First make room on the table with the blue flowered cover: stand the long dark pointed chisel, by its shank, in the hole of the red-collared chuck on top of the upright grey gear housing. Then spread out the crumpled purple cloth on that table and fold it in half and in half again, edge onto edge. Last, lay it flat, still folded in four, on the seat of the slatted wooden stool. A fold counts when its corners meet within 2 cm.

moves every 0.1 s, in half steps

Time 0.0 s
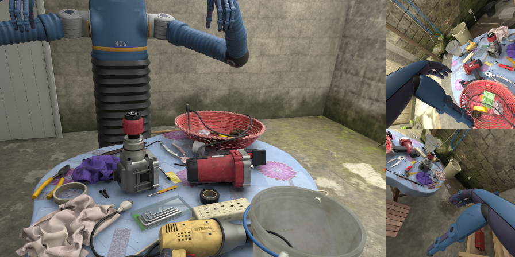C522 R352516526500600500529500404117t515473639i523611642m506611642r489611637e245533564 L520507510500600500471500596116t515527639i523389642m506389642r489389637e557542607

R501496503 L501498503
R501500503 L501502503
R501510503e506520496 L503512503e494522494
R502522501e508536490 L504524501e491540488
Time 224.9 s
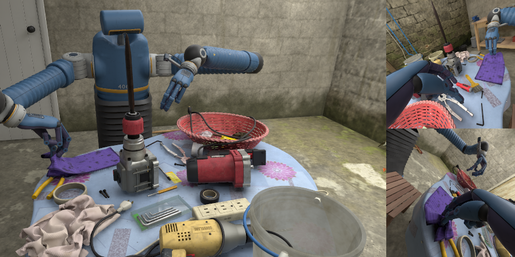C522 R401601441517598513579479558000t515534644i523549642m507549642r491536558e314591515 L480575493458589480497521598034t515484645i524434642m506434642r491469571e579552622

R497528501
R501520503
R501512503
hold
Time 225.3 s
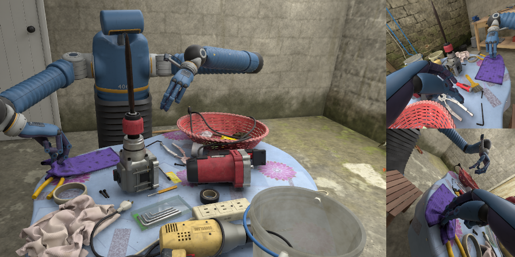C522 R401606441517598513579479558000t515534644i523549642m507549642r491536558e313593516 L480575493458589480497521598034t515484645i524434642m506434642r491469571e579552622

hold
hold
hold
Rt501518498i498492496m499492496r500499501
Rt501505500i500501498m499502498r500497505
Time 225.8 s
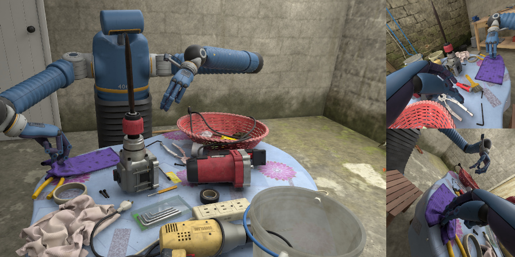C522 R401606441517598513579479558000t515534644i523549642m507549642r491535558e313593516 L480575493458589480497521598034t515484645i524434642m506434642r491469571e579552622

Rt500490501i500512500m500512500r500499508
Rt500484501i500514500m500515500r500497510
Rt500484500i500512501m500512501r500499507
Rt500493499i500505500m500505500r500498504
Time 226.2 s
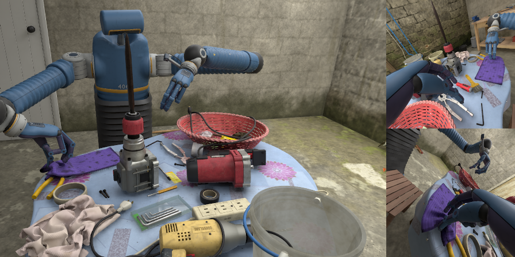C522 R401606441517598513579479558031t515519644i523564642m506565642r491532569e313593516 L480575493458589480497521598034t515484645i524434642m506434642r491469571e579552622

Rt500498500
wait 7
R499494502
R497488501
R496476501
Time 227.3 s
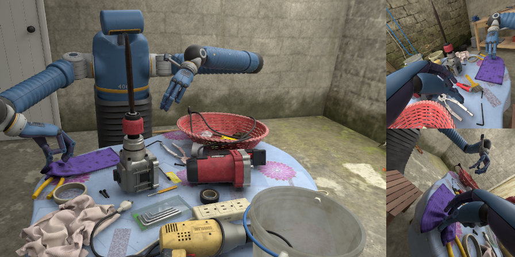C522 R401606441517598513579479558032t515518645i523565642m507565642r491531570e313593516 L480575493458589480497521598034t515484645i524434642m506434642r491469571e579552622

R494462498
R494460498
R496468499
R496478501
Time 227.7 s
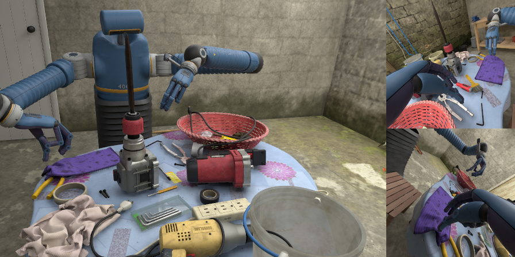C522 R400599441517598513579479558032t515518645i523565642m507565642r491531570e314590515 L480575493458589480497521598034t515484645i524434642m506434642r491469571e579552622

R497488501
hold
hold
hold
R503496510497500501500 L493500495499506496500
